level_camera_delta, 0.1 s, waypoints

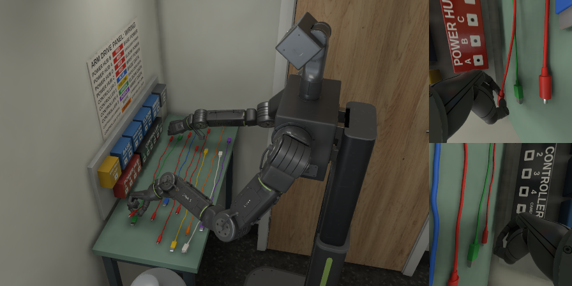R -195 1079 1517, -28 68 68, -93 0 -38, 0, tips 14 34 91, 16 42 92, 5 37 60, -8 34 54, -18 33 49. L -305 1081 1001, -47 69 -56, 77 0 -64, 3, tips 14 -28 90, 15 -50 91, 5 -37 54, -9 -36 48, -19 -35 44. Base. Camera 1975, 0 60 80, 100 0 0

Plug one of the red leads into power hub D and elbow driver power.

R500500501500500500500t502508495i502492495m500500497r500500499l501500498 L499500498499500500497t501495498i500504498m500500500r500500500l500500500 B500500500
